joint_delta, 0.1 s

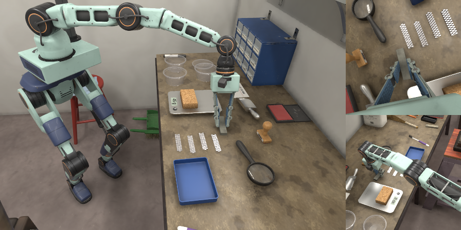R joints -29 80 -17 27 -1 68 79, 728 243 28, 22 -22 -95, -78 -62 -3, 24. Torso joints 300. Camera 1027 -406 605, -50 60 -62, 76 65 0

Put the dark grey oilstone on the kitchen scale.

R499491500503500506498476
